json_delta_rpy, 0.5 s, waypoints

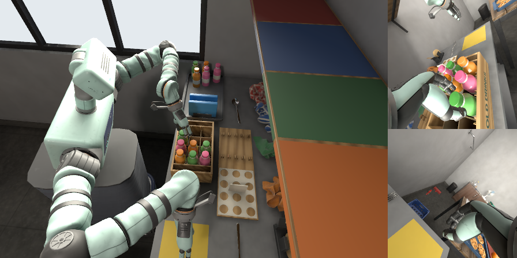R 441 -444 941, -2 -13 -99, -14 -98 13, 11, tips 13 27 105, 18 51 105, 3 52 105. L 441 12 909, 1 0 -100, -60 80 0, 42, tips 13 -12 104, 17 -66 105, 3 -67 105. Base. Camera 449 -569 1645, 5 63 -77, 100 -6 1

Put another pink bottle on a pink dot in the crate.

{"right": {"position": {"x": 0.0, "y": -0.2, "z": -0.1}, "rotation": {"roll": -0.3, "pitch": -0.1, "yaw": -0.1}, "grip": 0.13, "thumb": {"thumb_x": -0.1, "thumb_y": 0.1, "thumb_z": 0.0}, "index": {"index_x": -0.3, "index_y": 0.4, "index_z": -0.6}, "middle": {"middle_x": 0.9, "middle_y": -0.9, "middle_z": 0.0}}, "left": {"position": {"x": -1.2, "y": 0.8, "z": 19.8}, "rotation": {"roll": 0.0, "pitch": 0.7, "yaw": 0.4}, "grip": 0.53, "thumb": {"thumb_x": 0.2, "thumb_y": 0.9, "thumb_z": 0.0}, "index": {"index_x": 0.0, "index_y": -0.6, "index_z": 0.0}, "middle": {"middle_x": 0.3, "middle_y": -0.2, "middle_z": -0.1}}, "base": {"forward": 0.0, "left": -0.3, "turn_left": 0.0}}
